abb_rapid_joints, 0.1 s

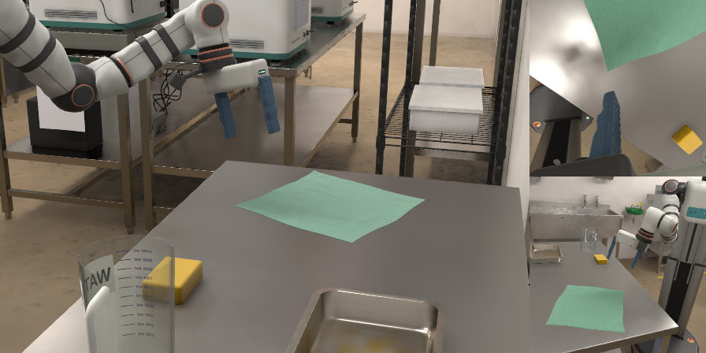R joints 34 -13 84 -28 -111 -25, 495 -204 140, 10 -25 -96, 33 -90 27, 96. Torso joints 871. Camera -110 -1406 523, 46 82 -33, 87 -49 0
MoveAbsJ [33.6,-12.9,83.7,-28.0,-111.1,-25.1], vmax, fine, tool0;
g_MoveTo 96.0;
Set_torso [871.0];

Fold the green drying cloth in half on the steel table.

MoveAbsJ [33.7,-13.4,83.7,-29.8,-110.4,-27.1], vmax, fine, tool0;
